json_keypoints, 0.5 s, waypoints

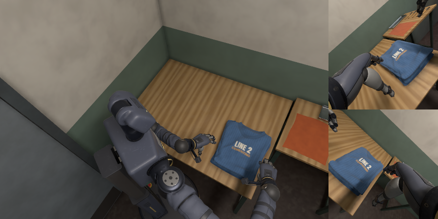R 487 -339 1057, 9 14 -99, 77 62 16, 96, tips 15 -10 124, 21 102 125, 4 103 125, -12 104 122, -28 102 104. L 357 -72 1035, 20 -7 -98, -98 -8 -19, 96, tips 15 10 124, 21 -102 125, 3 -104 126, -13 -105 122, -28 -102 103. Base. Camera 52 -486 2243, 16 54 -83, 85 -50 -16
{"right": {"points": [476.7, -356.3, 1175.6, 443.1, -375.6, 1048.0, 531.9, -303.3, 1066.5], "thumb": [15.0, -9.6, 123.8], "index": [21.3, 102.1, 125.4], "middle": [3.6, 102.9, 125.4], "ring": [-12.5, 103.9, 121.7], "little": [-27.7, 102.1, 103.5]}, "left": {"points": [332.7, -63.1, 1152.8, 299.8, -76.6, 1024.3, 413.2, -67.6, 1046.7], "thumb": [15.0, 9.8, 123.8], "index": [21.3, -102.5, 125.3], "middle": [3.5, -103.8, 125.6], "ring": [-13.0, -104.5, 122.1], "little": [-27.8, -102.4, 103.4]}, "base": [0.0, 0.0, 0.000]}

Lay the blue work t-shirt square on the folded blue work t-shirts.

{"right": {"points": [490.7, -350.7, 1196.9, 451.4, -373.3, 1071.6, 542.1, -302.1, 1084.0], "thumb": [15.0, -12.4, 123.2], "index": [21.3, 106.0, 124.4], "middle": [3.6, 106.4, 125.6], "ring": [-12.5, 107.2, 121.7], "little": [-28.6, 104.9, 102.2]}, "left": {"points": [343.9, -55.4, 1169.5, 304.6, -69.0, 1042.8, 419.1, -59.9, 1059.5], "thumb": [14.9, 12.6, 123.1], "index": [21.3, -105.9, 124.2], "middle": [3.5, -106.5, 125.6], "ring": [-12.9, -107.1, 121.1], "little": [-28.1, -104.7, 101.7]}}
